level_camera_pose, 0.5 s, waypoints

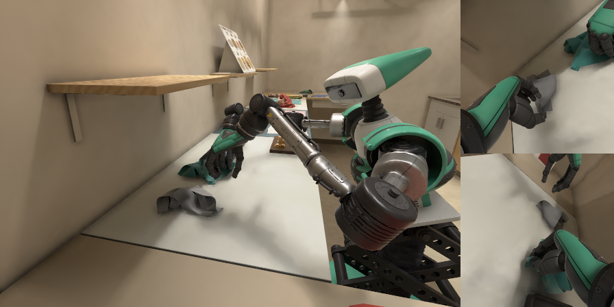R -7 364 906, 0 100 -1, -33 -1 -94, 0, tips 15 37 125, 23 50 126, 3 51 126, -13 47 121, -27 49 110. L -11 292 670, 0 100 0, 97 0 -26, 32, tips 15 -23 124, 21 -70 125, 4 -70 125, -13 -70 121, -28 -73 109. Base. Camera 406, 0 33 94, 100 0 0
R498591477500600499467499406000t500500500i500500500m500500500r500500500l500500500 L497573418500600500597500474032t500500500i500500500m500500500r500500500l500500500 B500500500

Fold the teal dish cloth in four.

R509581477497600496445495417000t502523491i497488495m502494496 Ll500501500
